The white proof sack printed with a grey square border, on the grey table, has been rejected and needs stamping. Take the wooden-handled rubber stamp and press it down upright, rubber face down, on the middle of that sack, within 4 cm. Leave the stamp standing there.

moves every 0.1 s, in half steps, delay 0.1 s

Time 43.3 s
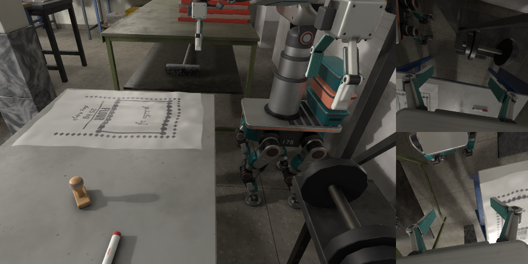C535 R501578540500600500495500400144e522505622 L566555376500600500495500400144e519508444

hold
L490500500
L473502498
L449500496500498502500
L426500495499496504500
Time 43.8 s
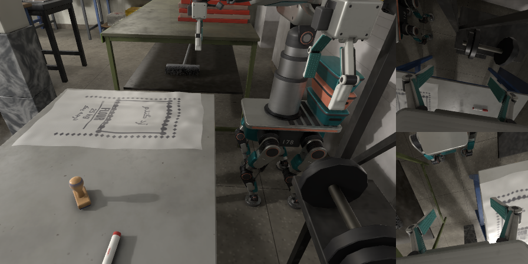C535 R501578540500600500495500400144e522505622 L563555375500600500495500400144e519508444

L404498493497492509500
L385500490496488511500
L371502488496484515500
L360504486495482517500
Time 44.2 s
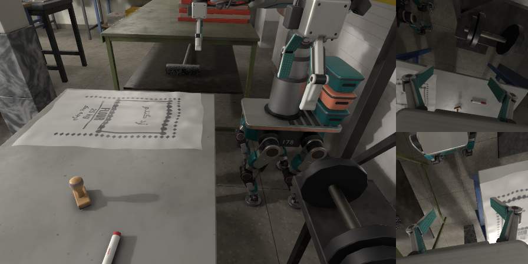C535 R501578540500600500495500400144e522505622 L549555374497600499499499400144e518511449

L356504488495480519500
L357504490493478521500e496540525
L357500492494478523500e498538523
L355496491494476525500e499534520
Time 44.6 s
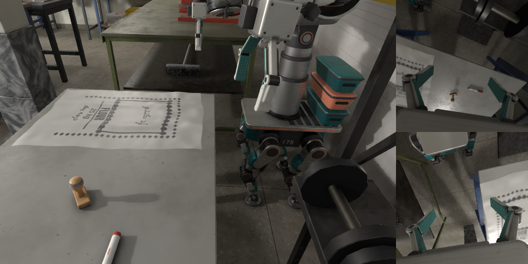C535 R501578540500600500495500400144e522505622 L522556372486599494513496401144e517519453

L355492491492476526500e504548512
L357494492492474526500e509564503
L357496492492474526500
L355500493492474526500
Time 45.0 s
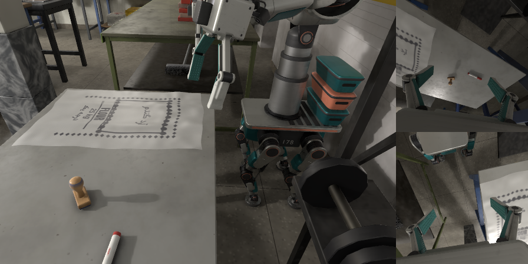C535 R501578540500600500495500400144e522505622 L498555371475596487528494404144e517526455

L355500491492476526500
L357500490494476525500e522550474
L358498488494478525500e511520482
L360498488492478526500e503498491
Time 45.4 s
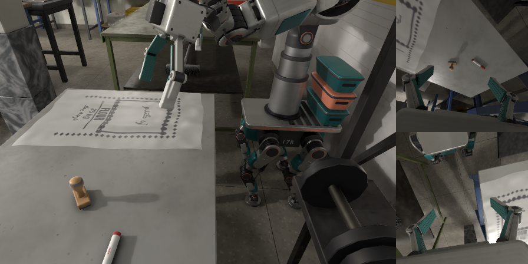C535 R501578540500600500495500400144e522505622 L476555369467592480541495409144e521538451

L366498485492480526500e497486496
L372496486492480524500e493474497
L384494486493482521500e493470495
L397494490493484519500
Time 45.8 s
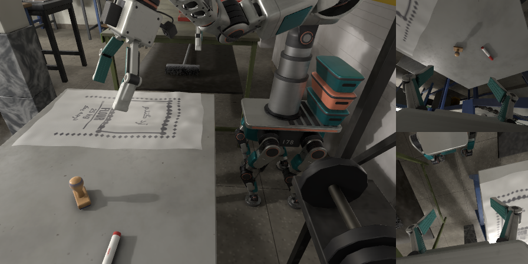C535 R501578540500600500495500400144e522505622 L451555367459587472554498416144e521536449

L418494493
L436494494495494509500
L459494494497498507500
hold
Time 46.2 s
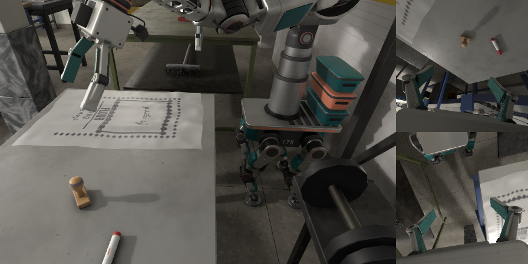C535 R501578540500600500495500400144e522505622 L437555367456584468559500419144e520529447

L491498495
hold
hold
hold
hold
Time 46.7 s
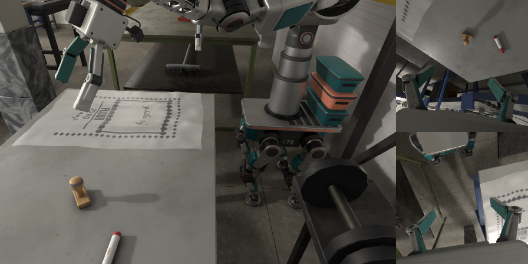C535 R501578540500600500495500400144e522505622 L435555366454583467559500419144e520528446

hold
R500506500 L502508500
R500516500e498498498 L504524499e494516511
R500532500500500498500e494506499 L502542500500500498500e486530516
R500548500e488518498 L500558500e479544522
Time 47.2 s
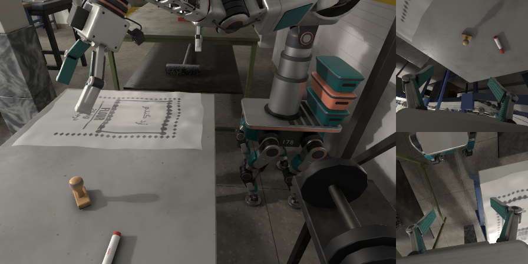C535 R501579540500600500495500400144e521506622 L436557366454583467559500419144e520529446

R500564500e482532499 L498570498499500496500e475554522
R502572500500500498500e478542499 L498574500e471562523
R502566500500500498500e476546502 L500570500e471566521
R500560500e474548502 L500562500e471566519
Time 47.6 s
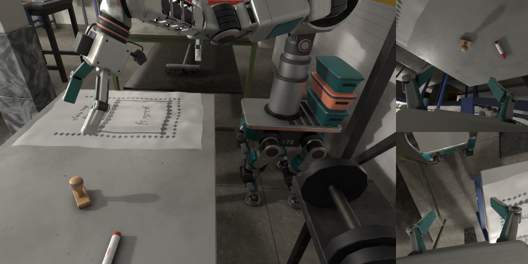C535 R501591540502600500495500400144e519510622 L436569366456583467558499419144e516538450

R500556500500500498500e474548504 L500560500500498498500e470566517
R500556500e472550502 L500558500e470566515
R502552500e470548503 L500554498500500498500e470564515
R500552500e468548503 L500554500e468564515
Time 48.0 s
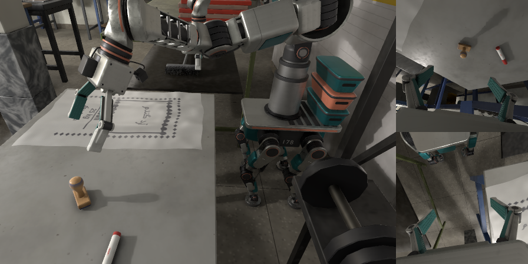C535 R501599540503600500495500400144e514519622 L436578366456584467559498419144e511549453

R500550500e468548503 L500552500e466564514
R500552500e466548503 L500552500e466566514
R500550500e466548503 L500548500e465566512
R500548500e466546501 L500546500e463564512
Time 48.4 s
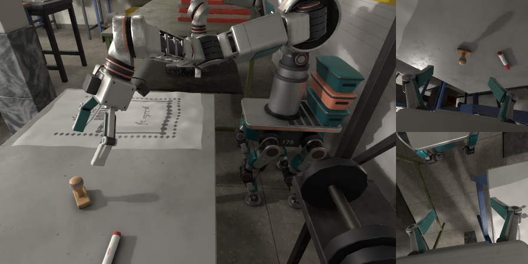C535 R501609540503600500495500400144e509527623 L436589366456584467558498419144e505560456

R500546500e466544501 L500542500e463564512
R498540500500500502500e466540501 L500536500500500502500e461560512
R498530500e468534501 L500526500e461554508
R498514500501500504500e478516499 L500508500501500504500e469532507
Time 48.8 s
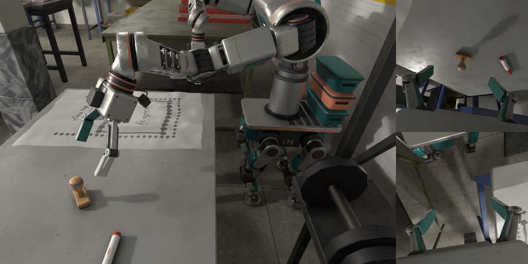C535 R501617540502600500495500400144e503535623 L436596366456583467558499419144e499572458

R498502500e489498498 L500494500501500504500e481510505
L502490498
R502498500
hold
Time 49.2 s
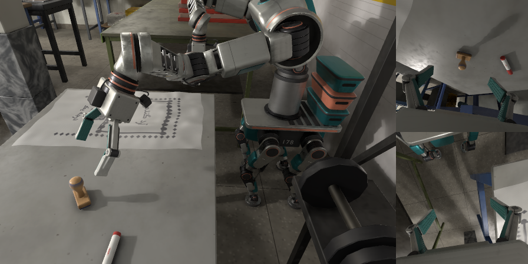C535 R501617540500600500495500400144e500536623 L436595366454582467558500419144e495575459

hold
hold
L495510497
L489524492
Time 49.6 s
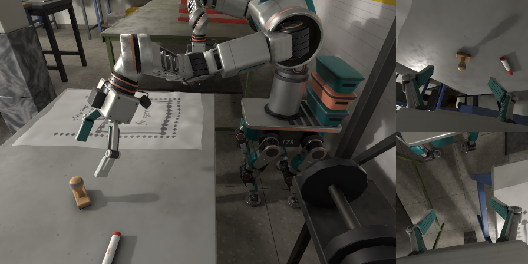C535 R501618540501600500495500400144e500536623 L436595366454583467558500419144e495575459

L479544485500498500500
L474552478
L470554478
L471552482
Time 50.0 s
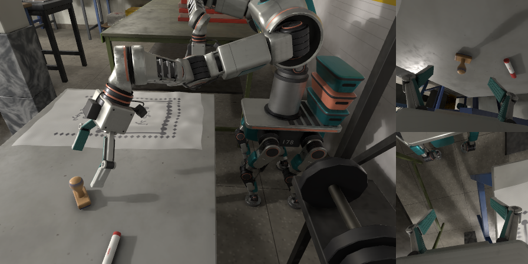C535 R501618540501600500495500400144e500536623 L432602363455583467559500419144e496577457

R500502500 L475548484
L479544485
L484534486
L488526490
